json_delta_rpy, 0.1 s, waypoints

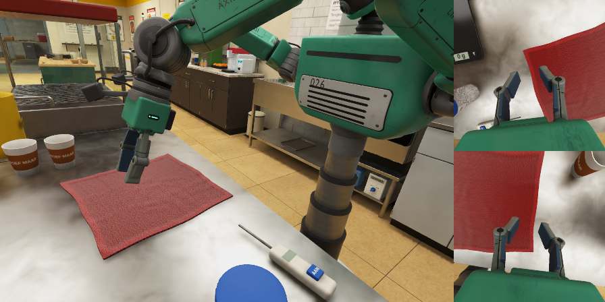R 625 -235 1015, 34 8 -94, 17 -99 -3, 38. L 673 63 1034, 35 8 -93, 17 -99 -2, 37. Base. Camera 696 468 1248, -43 -81 -40, -89 44 6

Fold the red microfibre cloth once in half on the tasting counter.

{"right": {"position": {"x": 68.2, "y": 22.3, "z": -18.0}, "rotation": {"roll": 0.7, "pitch": -6.1, "yaw": 2.4}}, "left": {"position": {"x": 25.6, "y": 5.2, "z": -32.6}, "rotation": {"roll": 0.6, "pitch": -5.3, "yaw": 2.5}}, "base": {"forward": 0.0, "left": 0.2, "turn_left": 0.0}}
